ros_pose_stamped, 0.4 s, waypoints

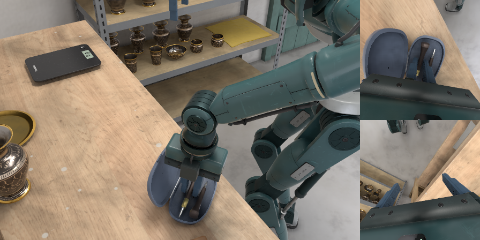R 443 36 211, 0 0 -100, 0 100 0, 110. L 292 512 22, 10 -1 -99, -99 10 -10, 15. Camera 183 968 594, 21 -74 -64, -97 -26 -1
right_pose: {position: {x: 0.4426, y: 0.0357, z: 0.2112}, orientation: {x: 0.000, y: -1.000, z: 0.000, w: 0.000}}
right_gripper: {position: 0.1100}
left_pose: {position: {x: 0.2915, y: 0.5124, z: 0.0222}, orientation: {x: -0.671, y: 0.739, z: -0.039, w: 0.034}}
left_gripper: {position: 0.0145}

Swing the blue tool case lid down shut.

right_pose: {position: {x: 0.4424, y: 0.0354, z: 0.2114}, orientation: {x: 0.000, y: -1.000, z: 0.000, w: 0.000}}
left_pose: {position: {x: 0.2917, y: 0.5137, z: 0.1020}, orientation: {x: -0.672, y: 0.739, z: -0.040, w: 0.035}}
left_gripper: {position: 0.0075}
